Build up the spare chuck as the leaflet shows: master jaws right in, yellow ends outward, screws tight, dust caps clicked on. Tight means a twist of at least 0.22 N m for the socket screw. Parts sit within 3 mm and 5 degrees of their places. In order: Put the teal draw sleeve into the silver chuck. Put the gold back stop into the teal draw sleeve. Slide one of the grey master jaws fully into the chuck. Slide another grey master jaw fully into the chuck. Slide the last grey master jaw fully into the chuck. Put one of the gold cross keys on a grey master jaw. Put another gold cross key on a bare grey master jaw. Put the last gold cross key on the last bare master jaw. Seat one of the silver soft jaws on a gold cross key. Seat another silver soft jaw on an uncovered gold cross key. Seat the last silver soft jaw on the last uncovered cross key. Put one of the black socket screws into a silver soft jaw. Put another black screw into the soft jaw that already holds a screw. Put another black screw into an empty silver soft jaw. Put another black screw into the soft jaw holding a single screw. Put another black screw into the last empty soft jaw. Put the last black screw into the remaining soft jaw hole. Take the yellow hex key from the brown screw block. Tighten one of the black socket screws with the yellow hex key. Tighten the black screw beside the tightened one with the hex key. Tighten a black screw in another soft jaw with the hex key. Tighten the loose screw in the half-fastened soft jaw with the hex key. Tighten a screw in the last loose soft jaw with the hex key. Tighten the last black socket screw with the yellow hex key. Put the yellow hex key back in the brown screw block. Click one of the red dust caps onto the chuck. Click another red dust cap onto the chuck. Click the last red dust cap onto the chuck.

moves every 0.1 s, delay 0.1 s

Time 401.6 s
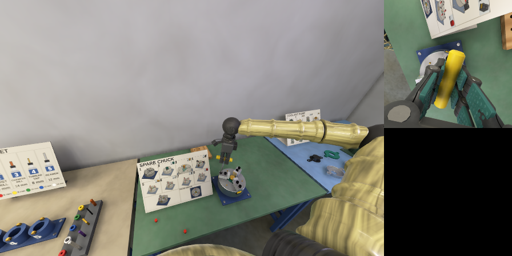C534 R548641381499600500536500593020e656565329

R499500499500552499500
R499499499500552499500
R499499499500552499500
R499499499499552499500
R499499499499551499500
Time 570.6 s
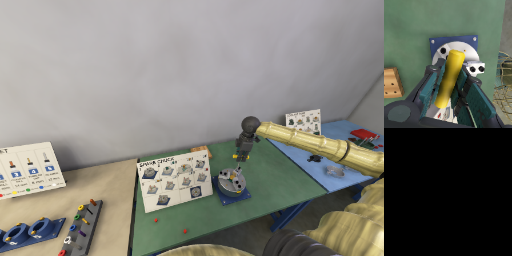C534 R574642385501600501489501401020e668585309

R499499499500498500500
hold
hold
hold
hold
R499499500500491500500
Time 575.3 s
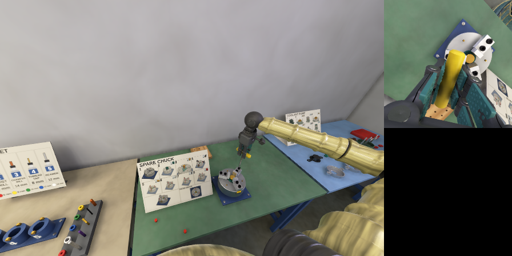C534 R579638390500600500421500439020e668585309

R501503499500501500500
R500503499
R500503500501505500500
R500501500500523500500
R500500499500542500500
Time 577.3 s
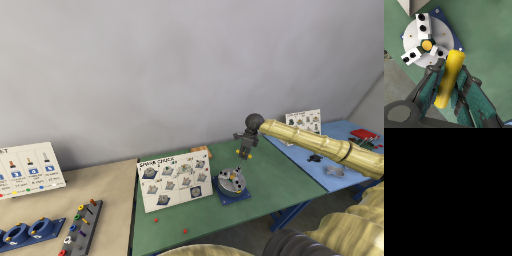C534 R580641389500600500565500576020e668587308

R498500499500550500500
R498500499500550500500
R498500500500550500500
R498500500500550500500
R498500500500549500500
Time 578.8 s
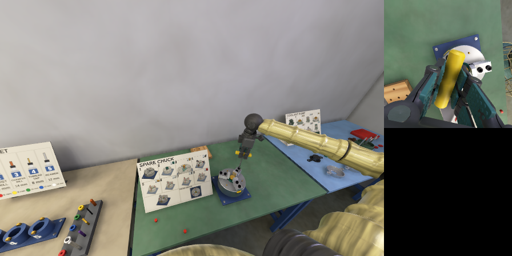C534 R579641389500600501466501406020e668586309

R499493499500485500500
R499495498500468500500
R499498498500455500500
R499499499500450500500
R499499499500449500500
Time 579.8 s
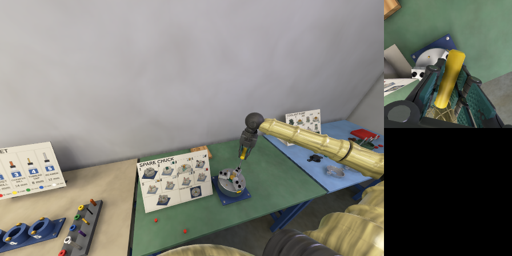C534 R579639389500600500591500459020e668587308

R500499499500449500500
R500499499500448500500
R501499499501448500500
R501499500501449500500
R500500500500449500500
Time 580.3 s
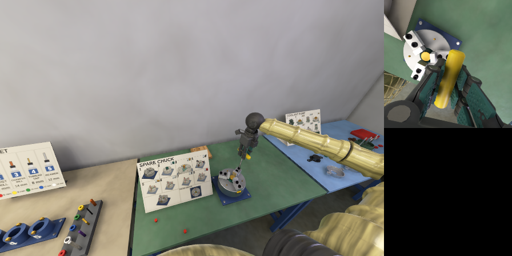C534 R580639388500600500586500551020e668587307

R500500501500448500500
R500499501500448500500
R500499500500449500500
R499499500501449500500
R499499501501448500500
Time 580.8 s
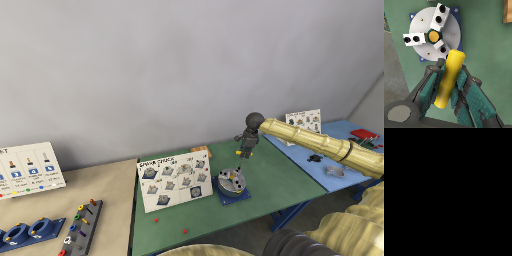C534 R580639389500600500516500599020e668587308

R499499501500448500500
R499499500500449500500
R499499500500449500500
R499499500500448500500
R498499500500448500500
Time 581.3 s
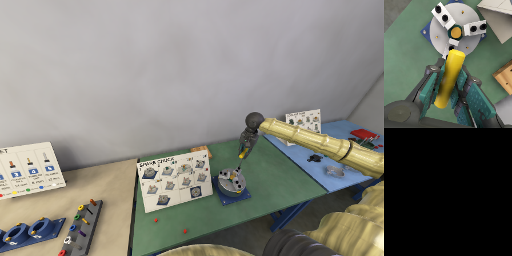C534 R580639389500600500421500562020e668586308

R498499500500449500500
R498499500501449501500
R499499500501451501500
R499499499500468500500
R499499499500488499500
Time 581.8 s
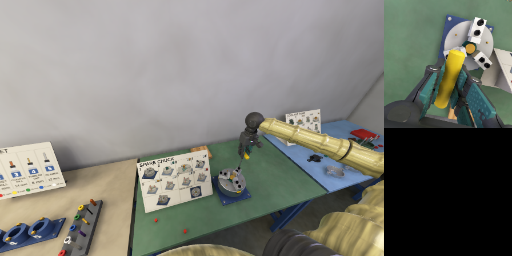C534 R579639390499600500403499475020e668586308

R499500500
R499500500500500500500
hold
R500500499
R500501499
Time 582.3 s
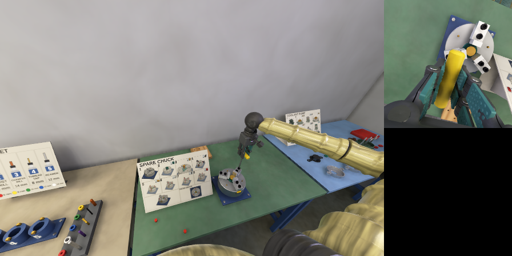C534 R579639390500600500404500470020e668585309

R499503500
R499504500500501500500
R500502500500505500500
R500500499500512500500
R500499499500527500500
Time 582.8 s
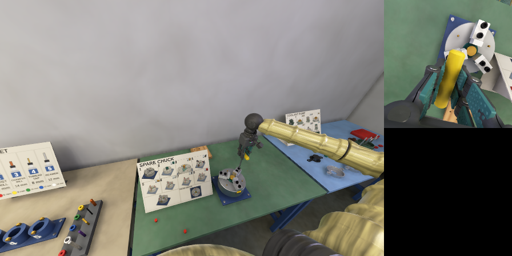C534 R579641390500600500404500474020e668585309

R500500499500542500500
R500500499500550500500
R500500499500552500500
R500500499499552500500
R500500499499551500500
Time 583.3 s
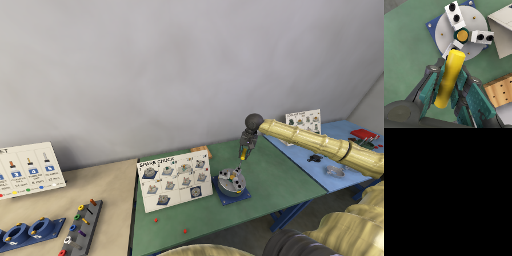C534 R580641390500600500417500555020e668586308

R499500499500551500500
R499500498500552500500
R499500499500552500500
R499499499500552500500
R499499499500551500500
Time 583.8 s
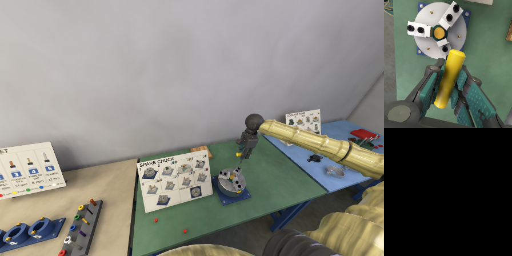C534 R580641389500600500489500599020e668587308

R499499499500551500500
R499500499500552500500
R498500499500552500500
R498499499500552499500
R498499499500551500500
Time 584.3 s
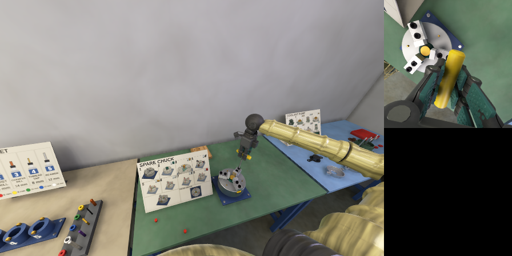C534 R579641389500600500582500558020e668587308

R498499499500551500500
R498499500500552500500
R498499500500552500500
R498499500500552500500
R498499500500551500500
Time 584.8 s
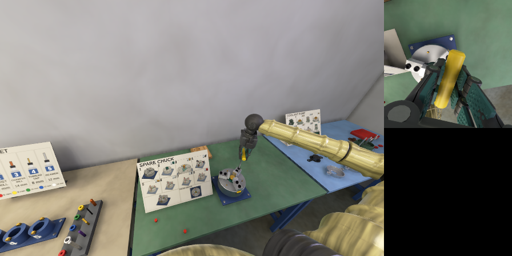C534 R579641389500600500594500466020e668587308

R499499501500551500500
R499499501499552500500
R499499501500552500500
R499499500500552500500
R499499500500552500500
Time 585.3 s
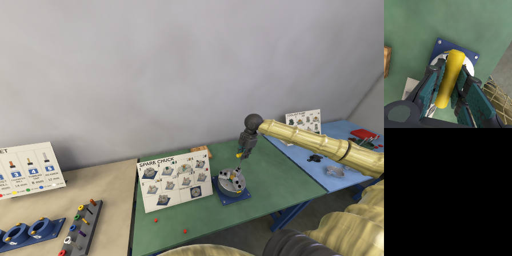C534 R579641389500600500525500403020e668586308

R499499501500551500500
R499498501500535500500
R499496500500510500500
R499493499500493500500
R499493499501477500500
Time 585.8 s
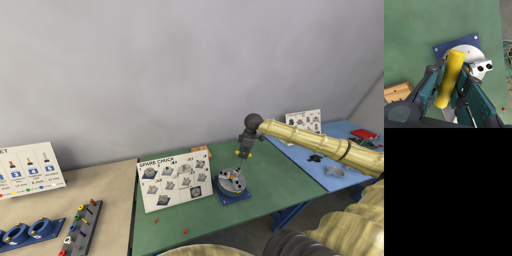C534 R579640389500600500469500405020e668586309

R499497498500461500500
R499500498500452500500
R499500499500449500500
R500499499500449500500
R500499498501449500500
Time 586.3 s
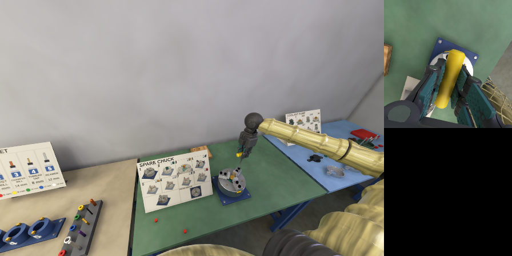C534 R578640389500600500536500407020e668586309

R500499498501448501500
R500499498500448500500
R500499499500449500500
R500499500500449500500
R500499499501449500500
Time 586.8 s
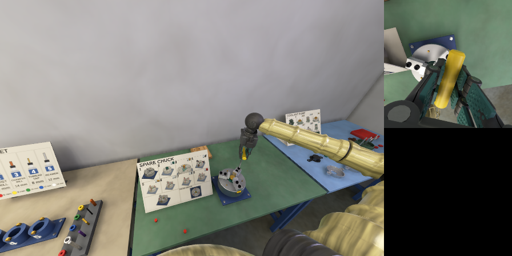C534 R579640389500600500599500486020e668586308

R500499499501448500500
R501499499500448500500
R500499500500449500500
R500500501500449500500
R500499501500448500500
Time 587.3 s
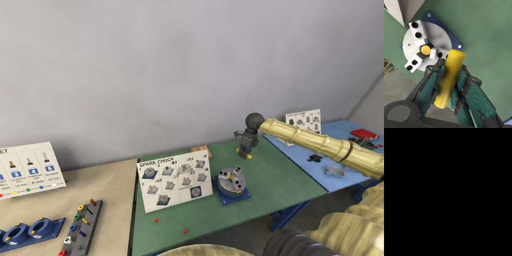C534 R579639389500600500568500574020e668587307

R500499500500448501500
R500499500501449501500
R500499500501449500500
R499499501500448500500
R499499501500448500500
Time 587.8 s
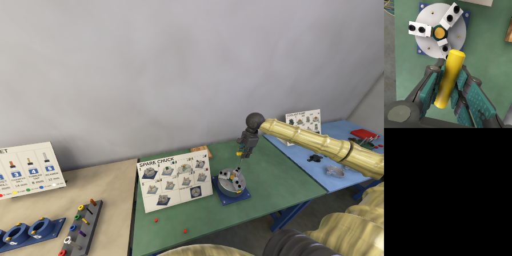C534 R580639389500600500477500597020e668587307

R499499501501449500500
R499499500501449500500
R499499500500448500500
R498500500500448500500
R498500500500449500500
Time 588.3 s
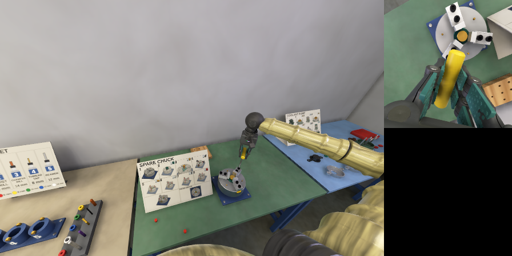C534 R580639390500600500407500536020e668586308

R498499500501449500500
R499499499501458500500
R499499499500478500500
hold
hold
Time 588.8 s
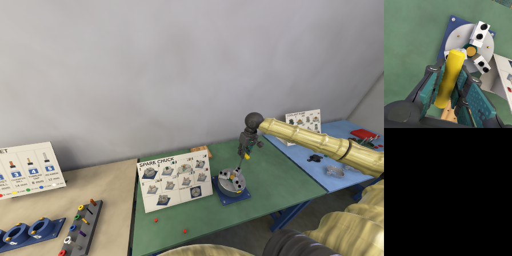C534 R579639390500600500405500470020e668585309

hold
hold
R499501499
R499503499500501500500
R499504500
R499503500500503500500
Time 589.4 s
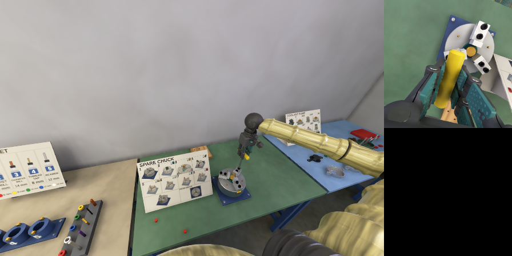C534 R579640390500600500404500471020e668585309

R499501499500507500500
R499500499500518500500
R500499499500535500500
R500499499500547501500
R500499499500551501500
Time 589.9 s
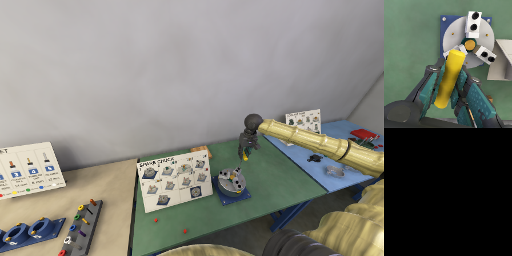C534 R579641390500600500400500509020e668585309

R500499499500552500500
R500499499499552500500
R500499499500552500500
R500499499500552500500
R500499499500551500500
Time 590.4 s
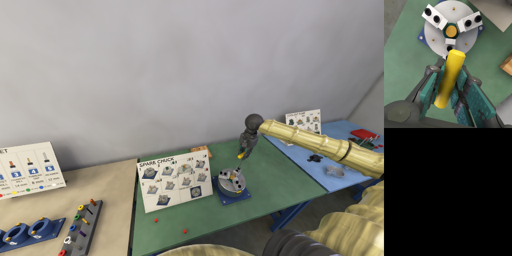C534 R580641389500600500443500582020e668586308

R499499499500551500500
R499499498500552500500
R499499498500552500500
R498499499500552500500
R498499499500552499500
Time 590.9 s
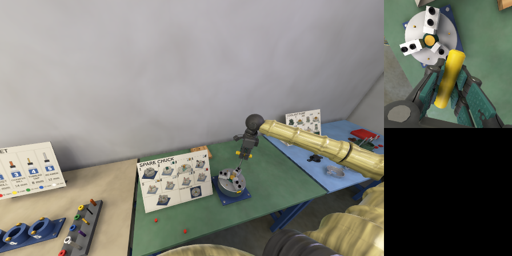C534 R580641389499600500545500589020e668587307

R498499499500552499500
R498499499500551500500
R498499499500551500500
R498499499500552500500
R498499500500552500500
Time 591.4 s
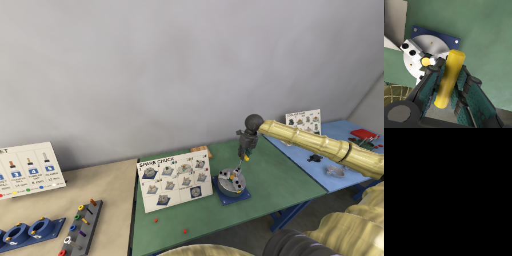C534 R579642389500600500599500513020e668587308

R498499500500552500500
R498499500500552500500
R499499500500552500500
R499499501499551500500
R499499501499551500500
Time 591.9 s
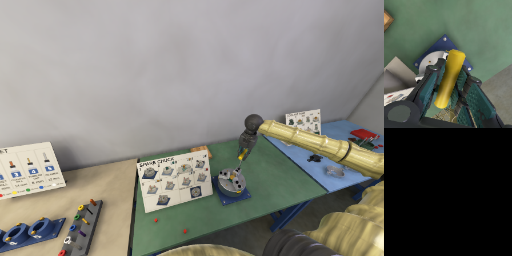C534 R579642389500600500573500432020e668586308

R498499500500552499500
R499499500500552499500
R499499501500552500500
R500499501500546500500
R499496500500523500500
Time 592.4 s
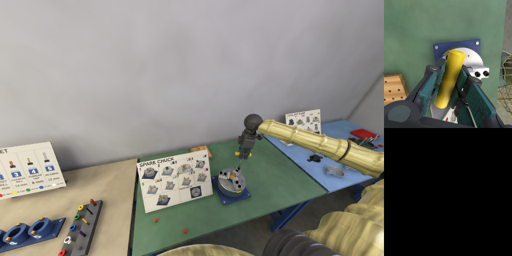C534 R579642390500600500477500403020e668586309

R499494499500500500500
R499493499500485500500
R499496499500469500500
R499498499500455500500
R499499498500450500500
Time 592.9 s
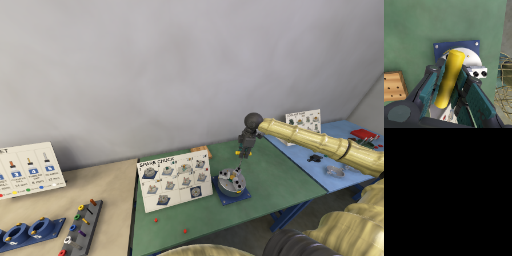C534 R578640389500600500498500400020e668585309

R500499498501449501500
R500499498501449501500
R500499498500449500500
R500500499500449500500
R500500499501448500500
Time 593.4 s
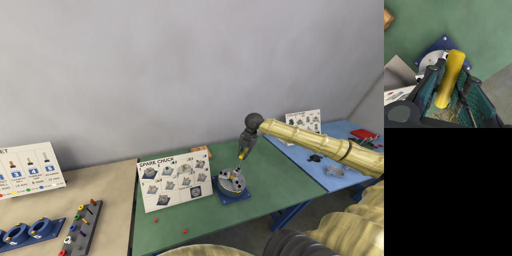C534 R579640389500600500581500441020e668586308

R500499499501448500500
R500498499500449500500
R500499500500449500500
R500500500500448500500
R501499500501448500500
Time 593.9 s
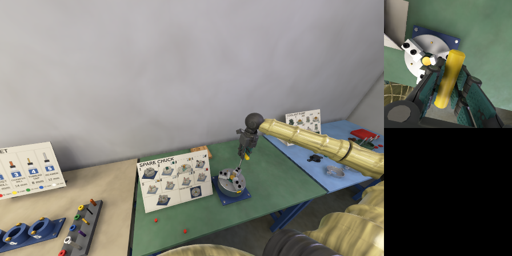C534 R579640389500600500597500524020e668586308

R501499500501449500500
R500499500500449500500
R499499500500448500500
R499499500500448500500
R500499500500449500500
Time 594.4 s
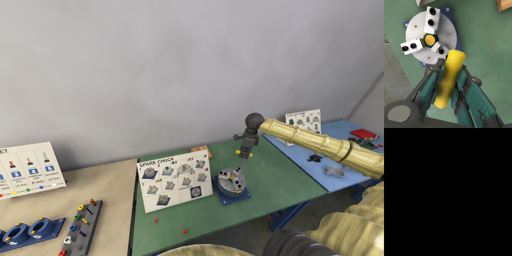C534 R580640389500600500526500597020e668587308

R500499501500449500500
R499500501500449500500
R499500501500448500500
R499499500500448501500
R499499500501449501500
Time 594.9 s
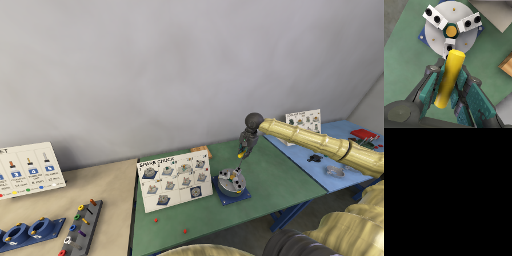C534 R580640390500600500435500576020e668586308

R499499500501449500500
R498499500500448500500
R498499500500448500500
R498499500501451500500
R499499499501468500500
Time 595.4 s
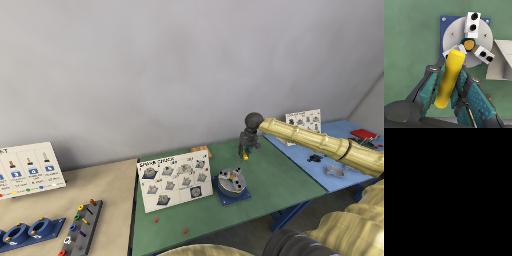C534 R579640390500600500400500499020e668585308

R499499499500488500500
hold
hold
hold
R500500499
R500502499
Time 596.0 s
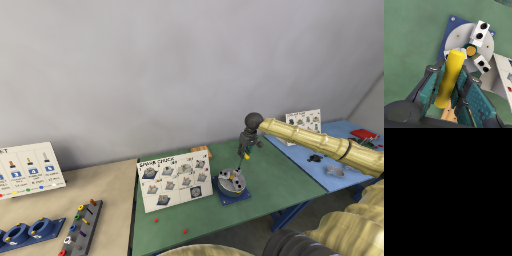C534 R579640390500600500404500471020e668585309

R499503499
R499503500500501500500
R499502500500505500500
R499501499500512500500
R499500499500527500500
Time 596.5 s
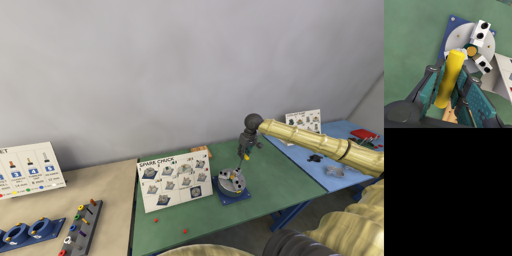C534 R579641390500600500403500474020e668585309

R500499499500542500500
R500499499500550500500
R500499499499552501500
R500499499499551501500
R500499499500551500500
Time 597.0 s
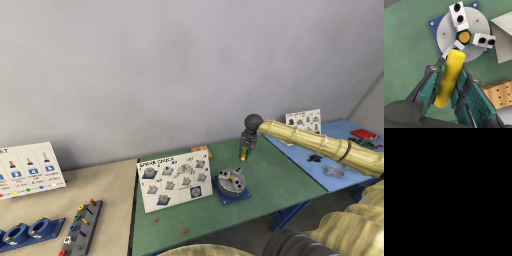C534 R580642390500600500412500547020e668586308

R500499499500552500500
R500499499500552500500
R499499499500552500500
R499499499500551500500
R499499499500551500500
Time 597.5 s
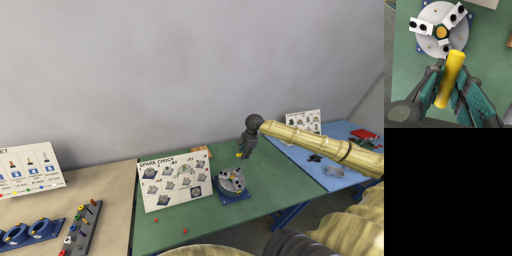C534 R580642389500600500489500599020e668587308

R499499498500552500500
R498499498500552499500
R498499499500552499500
R498499499500551500500
R499499499500551500500
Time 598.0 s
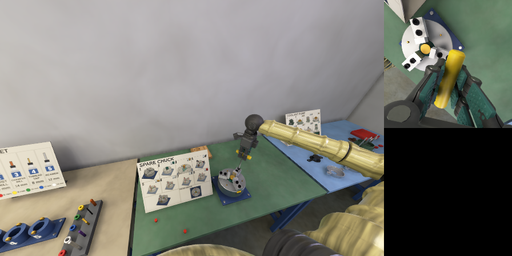C534 R579642389500600500576500565020e668587308

R499499499500552500500
R498499500500552499500
R498499500500552499500
R498499500500552499500
R499499500500551499500
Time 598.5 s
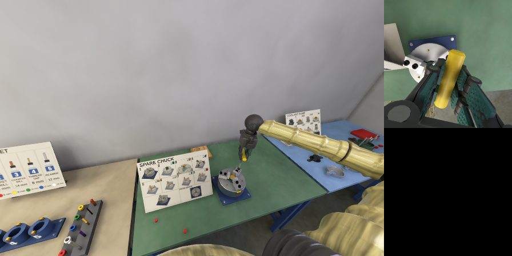C534 R579642389500600500597500474020e668587308

R499499500500551500500
R499499501500552500500
R498499501500552499500
R498499501500552499500
R499499500500552500500
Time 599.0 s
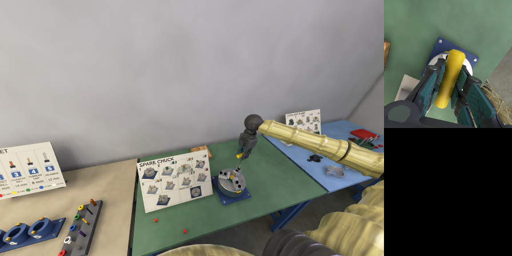C534 R578642389500600500533500406020e668586309

R500499500500551500500
R500498500500535500500
R499496500500510500500
R499493500500493500500
R499493499500477500500
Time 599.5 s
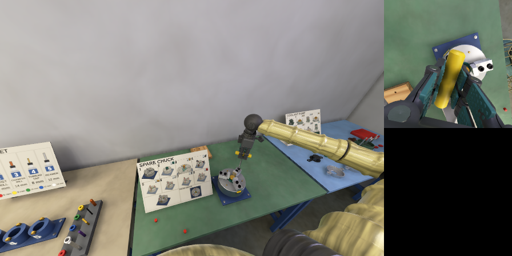C534 R579642389500600500466500406020e668585309

R499497498500461500500
R499499498500451500500
R499499498500449500500
R500499498501449501500
R500499498501449501500
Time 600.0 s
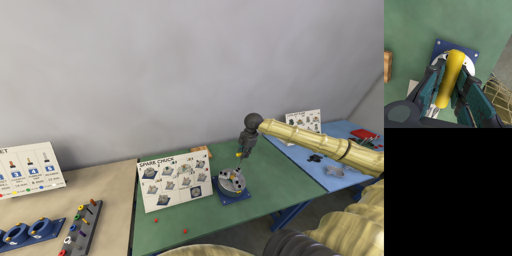C534 R578640389500600500536500407020e668585309

R500499499500449500500
R500499499500449500500
R500500499500448500500
R500499499501448500500
R500499499501449500500
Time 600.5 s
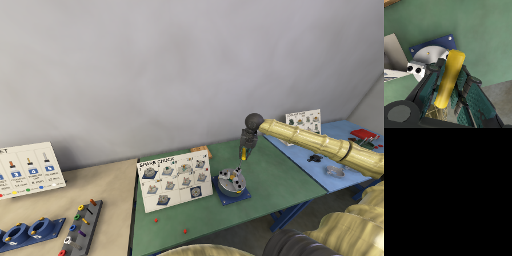C534 R579640388500600500597500476020e668587308

R500499500500449500500
R500499500500449500500
R500499500500448500500
R501500500500448500500
R501499500500449500500
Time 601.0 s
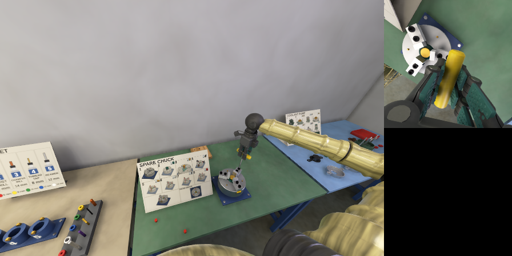C534 R579640389500600500581500559020e668587308

R500499500500449501500
R499499501500448501500
R499499501501448500500
R499499501501449500500
R499499500500449500500
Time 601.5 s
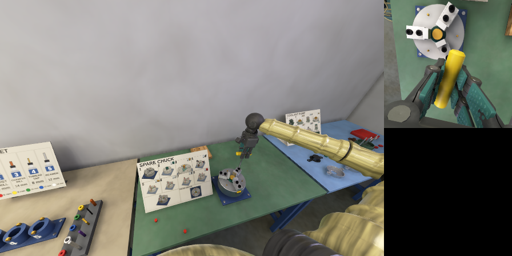C534 R580640389500600500487500599020e668586308

R499499500500448500500
R499500501501448500500
R499500501501449500500
R499499500500449500500
R498499499500448500500
